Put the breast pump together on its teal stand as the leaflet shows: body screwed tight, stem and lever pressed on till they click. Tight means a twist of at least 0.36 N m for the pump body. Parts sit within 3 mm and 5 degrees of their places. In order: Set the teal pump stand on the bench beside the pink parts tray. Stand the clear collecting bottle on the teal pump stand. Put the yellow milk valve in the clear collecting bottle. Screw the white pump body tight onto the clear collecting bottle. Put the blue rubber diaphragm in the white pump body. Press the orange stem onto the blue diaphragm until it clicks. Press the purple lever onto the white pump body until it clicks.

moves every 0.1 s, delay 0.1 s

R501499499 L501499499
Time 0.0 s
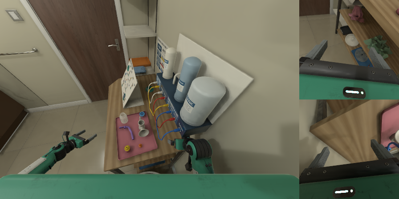C547 R542657309488588546401488497110e559652202 L381690337534550580594490466110e355613216

L500497505498498497500
L498493513495495491500
L495487524492493486500
L494483531490491482497
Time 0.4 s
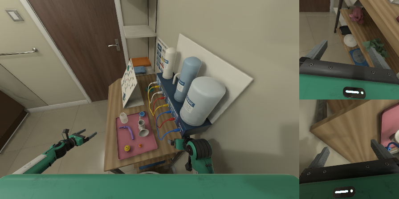C547 R542656309488588546401488497110e559652202 L380689341535550579594480472110e353611219

L493477537488490481500
R501500499 L493474539487490483500e482467548
L493470539487491487497e486467545
L495470535488493491500e490469540
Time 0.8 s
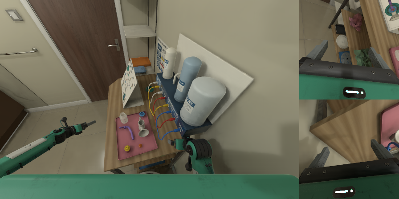C547 R542657309488588546401488497110e559652202 L377680358538554575587452491104e346600237

L496469531489494495497e493471534
L497466528491495498500e495473528
L498463527492496501495e497477523
L499459525492497505500e498479520
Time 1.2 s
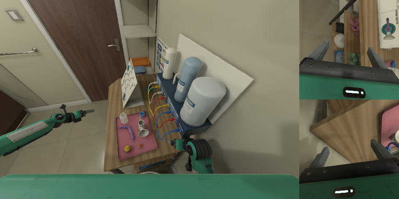C547 R542657309488588546401488497110e559652202 L375666371535563569584447505096e342588252

L501454524492497509496
L502452520494497512500
L504453516495497514497
L504450511496497515500
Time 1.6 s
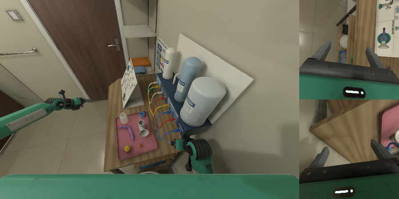C547 R542657309488588546401488497110e559652202 L375648381523574564591460514089e342579259

L506447507496496515497
L508446503497496515500
L511445500498496515500
L513447496498496513500
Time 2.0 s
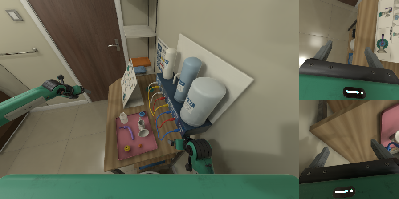C547 R542657309488588546401488497110e559652202 L377626383502580560596482520086e342575263

L514446493497496510500
L515448491497495508500
L514453490497495506503
L512465492498496504500
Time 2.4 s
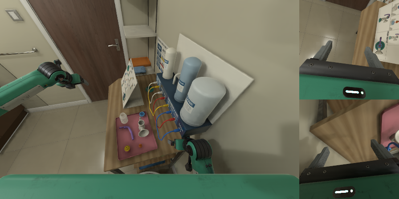C547 R542657309488588546401488497110e559652202 L383604381486581557596497528086e343572269

L510477494498497502496
L506487496e502494507
hold
hold
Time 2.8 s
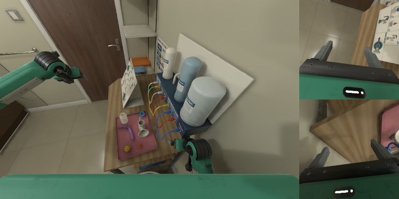C547 R542656309488588546401488497110e559652202 L385595379482582555595500531084e345569273

L502499499
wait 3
L501499499
hold
L502498498
hold
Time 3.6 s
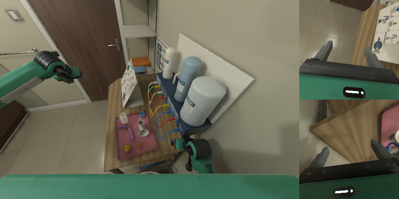C547 R542656309488588546401488497110e559652202 L386595379482582554595500531084e345569274

hold
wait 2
Le499490500
Le498483499
Le498480499
